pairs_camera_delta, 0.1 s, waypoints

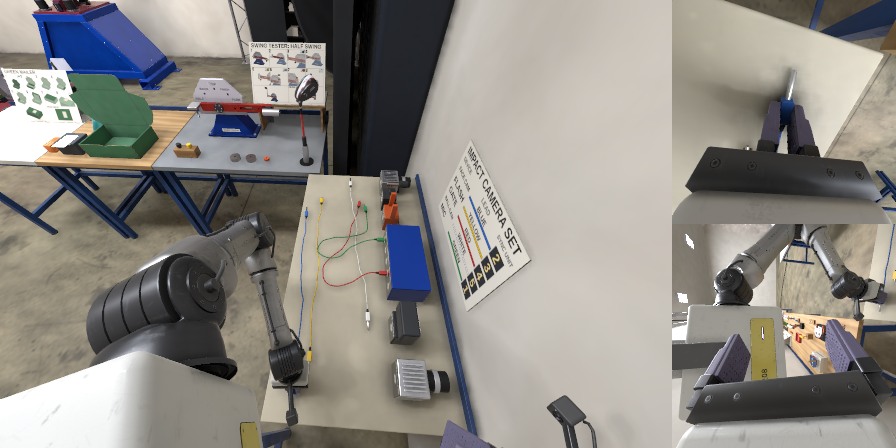R 140 267 285, -84 -28 46, 31 46 84, 94. L -122 465 712, 0 77 64, -100 1 -1, 13. Base. Head 69 52. Camera 1664, 0 -62 -78

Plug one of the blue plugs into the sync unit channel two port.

R: position x=+0 y=+0 z=+0 rotation rx=-0.5 ry=+0.5 rz=-0.4 | L: position x=+47 y=-14 z=-23 rotation rx=+0.0 ry=-5.8 rz=-7.2 grip=-13 | base forward=+0 left=+0 turn_left=-0.1 | head pan=-0.1 tilt=+0.0
